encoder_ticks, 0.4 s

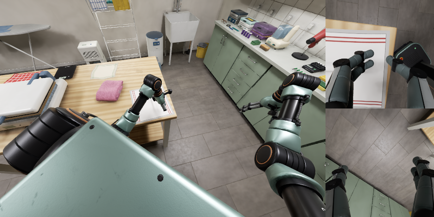R joints 54 0 56 0 -110 -90, 656 -237 163, 0 0 -100, 0 100 0, 126, tips 0 -75 146, 12 74 147, -12 74 147. L joints 10 16 110 27 -107 58, 488 260 83, 18 -18 -97, -66 -75 1, 24, tips 0 21 145, 12 -20 146, -12 -20 146. Torso joints 810. Camera 115 39 681, 49 30 -82, 53 -85 0
2664,2047,2690,2046,791,1024,126,0,-75,146,12,74,147,-12,74,147,2162,2226,3300,2361,831,2712,24,0,21,145,12,-20,146,-12,-20,146,810

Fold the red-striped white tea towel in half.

2663,2047,2691,2046,790,1025,126,0,-75,146,12,74,147,-12,74,147,2209,2056,3156,2073,824,2607,24,0,21,146,12,-20,146,-12,-20,146,810
